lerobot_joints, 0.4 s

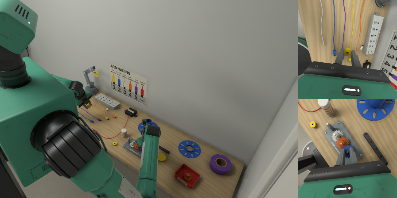R joints 18 21 -37 99 -139 81 -34, 525 -79 56, 12 38 -92, 95 -30 0, 16. L joints 29 70 -63 118 -146 66 149, 478 400 109, 38 14 -92, 92 -1 38, 25. Torso joints 791. Base. Camera -59 -610 970, 61 53 -59, 68 -73 5
{"right_j1.pos": 18.4, "right_j2.pos": 20.9, "right_j3.pos": -37.1, "right_j4.pos": 98.9, "right_j5.pos": -138.9, "right_j6.pos": 80.6, "right_j7.pos": -33.7, "right_grip.pos": 14, "left_j1.pos": 29.5, "left_j2.pos": 70.1, "left_j3.pos": -62.8, "left_j4.pos": 118.5, "left_j5.pos": -146.2, "left_j6.pos": 65.6, "left_j7.pos": 148.7, "left_grip.pos": 22, "t1.pos": 791.0, "forward.pos": 0.0, "left.pos": 0.0, "turn_left.pos": 0.0}

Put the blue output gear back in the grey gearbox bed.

{"right_j1.pos": 18.4, "right_j2.pos": 20.8, "right_j3.pos": -37.1, "right_j4.pos": 98.5, "right_j5.pos": -139.0, "right_j6.pos": 80.3, "right_j7.pos": -33.8, "right_grip.pos": 6, "left_j1.pos": 29.5, "left_j2.pos": 70.1, "left_j3.pos": -62.8, "left_j4.pos": 118.4, "left_j5.pos": -146.2, "left_j6.pos": 65.6, "left_j7.pos": 148.7, "left_grip.pos": 11, "t1.pos": 791.0, "forward.pos": 0.0, "left.pos": 0.0, "turn_left.pos": 0.0}
